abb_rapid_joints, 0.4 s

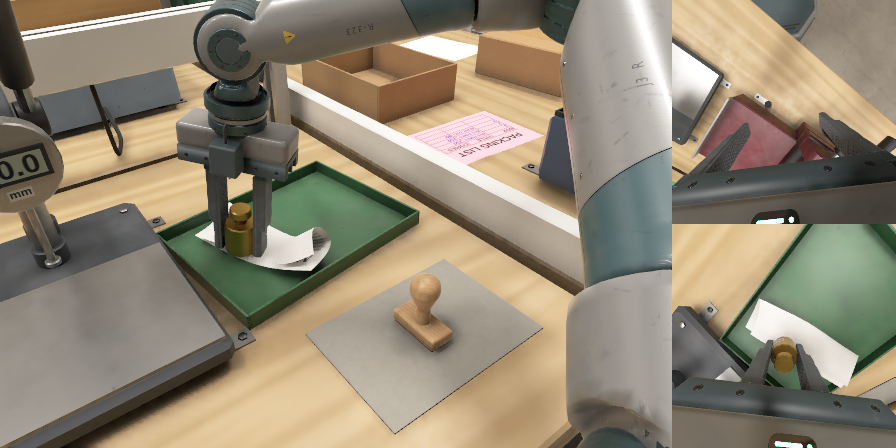R joints 11 116 -16 108 -69 72 103, 437 -614 23, 13 -1 -99, -99 7 -13, 41. L joints 124 -19 -119 15 136 -112 34, 678 -80 245, 0 0 -100, 0 100 0, 128. Torso joints 519. Camera 214 -121 409, 16 -81 -57, -98 -17 -3
T_ROB_R: MoveAbsJ [11.3,115.6,-16.5,107.5,-69.1,71.7,103.4], vmax, fine, tool0;
T_ROB_R: g_MoveTo 40.6;
T_ROB_L: MoveAbsJ [123.7,-18.6,-118.6,14.7,136.1,-111.5,34.1], vmax, fine, tool0;
T_ROB_L: g_MoveTo 128.0;
Set_torso [518.8];

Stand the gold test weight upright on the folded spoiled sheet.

T_ROB_R: MoveAbsJ [15.1,114.9,-19.2,109.3,-71.0,70.3,105.0], vmax, fine, tool0;
T_ROB_R: g_MoveTo 30.9;
T_ROB_L: MoveAbsJ [123.8,-18.5,-119.1,15.1,136.5,-111.3,34.1], vmax, fine, tool0;
